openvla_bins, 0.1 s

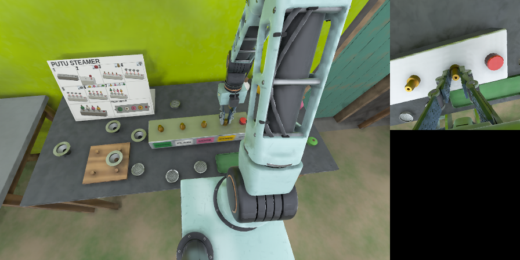R 140 -49 732, 1 60 80, 99 -10 6, 21. Base. Head -4 60. Camera 1530, 0 -50 -87

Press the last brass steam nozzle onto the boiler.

128 128 128 128 128 128 57 128 128 128 128 128
